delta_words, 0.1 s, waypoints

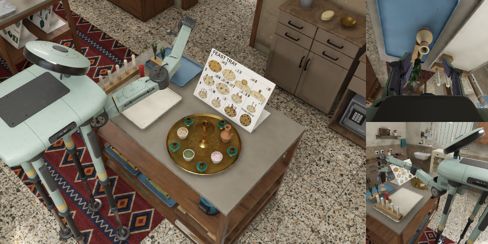R -53 1404 1663, -35 93 13, -34 0 -94, 70. Base. Camera 2377, 0 78 63, 100 -1 0

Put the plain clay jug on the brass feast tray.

R left 4 down 14 away 8 cw 1 B500500500
